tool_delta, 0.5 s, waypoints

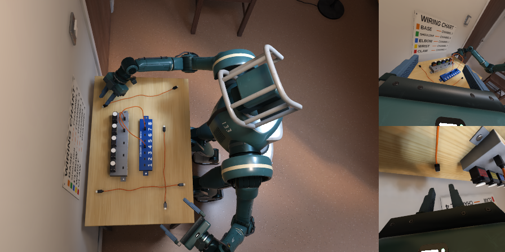R -204 1432 660, -54 70 -47, 65 0 -76, 34. L 108 1201 121, -74 12 66, 65 -10 75, 110. Base. Camera 1505, 12 93 35, 99 -13 0

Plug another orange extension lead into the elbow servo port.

R501499506500499500500 L500500500 B500500500
